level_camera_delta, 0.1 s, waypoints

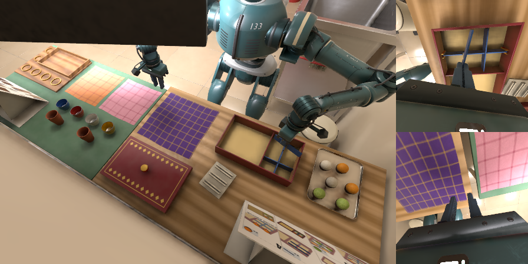R -215 664 683, 0 100 0, -86 0 51, 26. L 303 695 381, 0 100 0, -73 0 -68, 2. Base. Camera 785, -4 85 53, 100 5 0

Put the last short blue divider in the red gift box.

R500501500500500500500 L500513500500500500498 B500500500
